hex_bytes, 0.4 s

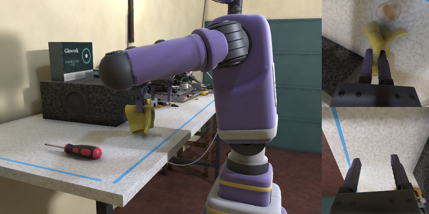R 2 197 1029, 0 100 0, -97 0 25, 50. L -61 202 882, 10 91 41, -22 42 -88, 9. Camera 298, 0 22 98, 100 0 0

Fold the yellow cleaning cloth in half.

80480180080080080042B7FF82D80F90F80D7F9E3B
